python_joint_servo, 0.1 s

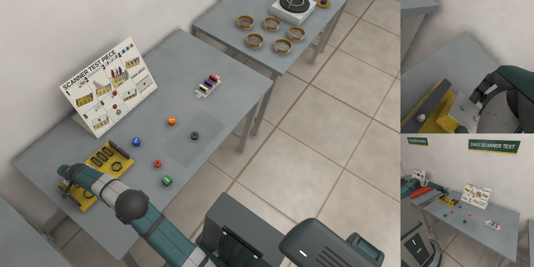R joints 90 54 74 15 0, 72 -715 33, 0 -1 -100, 0 -100 1, 24, tips 15 20 107, 17 74 107, 6 45 64. Torso joints 572. Base. Camera 203 7 1301, -45 -29 -85, -61 79 5
arm.servo_j([1.575, 0.938, 1.284, 0.267, -0.001])
arm.gripper.move(0.024)
arm.move_thumb(0.015, 0.020, 0.107)
arm.move_index(0.017, 0.074, 0.107)
arm.move_middle(0.006, 0.045, 0.064)
torso.move(0.572)
base.move(0.000, 0.000, 0.000)

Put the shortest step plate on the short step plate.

arm.servo_j([1.574, 0.938, 1.283, 0.268, 0.000])
arm.gripper.move(0.030)
arm.move_thumb(0.014, 0.017, 0.107)
arm.move_index(0.017, 0.077, 0.107)
arm.move_middle(0.006, 0.044, 0.064)
